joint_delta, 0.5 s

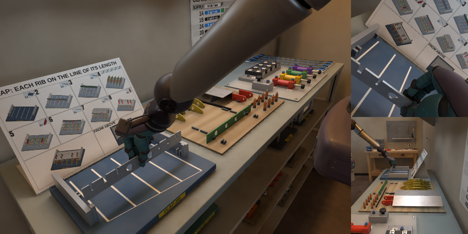R joints -82 53 -48 104 29 10 28, 477 331 89, 4 0 -100, 100 2 4, 0, tips 15 40 124, 24 52 125, 6 52 125, -10 43 56, -22 42 51. Torso joints 759. Base. Camera 76 590 444, 63 -62 -46, -72 -69 -7

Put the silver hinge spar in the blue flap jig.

R514502517503499474492500t504529485i496486493m499484490r500500500l500500500 B500500500
